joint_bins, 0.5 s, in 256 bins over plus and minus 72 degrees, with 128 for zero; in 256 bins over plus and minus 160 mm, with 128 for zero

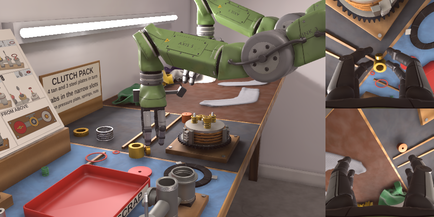R joints 23 -32 81 62 123 144 49, 415 -336 141, 0 0 -100, 63 78 0, 126, tips 18 -74 147, 18 74 146, -18 74 146, -18 -74 147. L joints -22 -3 53 48 42 -121 -2, 498 26 50, 0 0 -100, -40 91 0, 30, tips 18 23 147, 18 -23 146, -18 -23 147, -18 23 147. Torso joints 777. Base. Camera 247 833 391, 25 -92 -29, -96 -26 -1

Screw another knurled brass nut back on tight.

128 128 128 128 128 128 128 255 128 128 128 128 128 128 128 128 128 128 128 128 127 130 121 126 123 137 127 61 128 128 128 128 128 128 128 128 128 128 128 128 128 128 128 128
